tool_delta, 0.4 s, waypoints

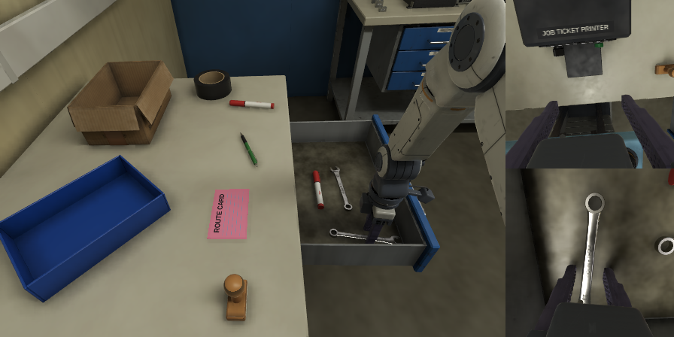R 253 633 405, 0 100 0, 18 0 98, 34. L -90 186 -58, 0 100 0, 4 0 100, 80. Camera 1348, -4 70 72, 100 5 0

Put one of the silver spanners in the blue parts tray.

R500500504 L500500500
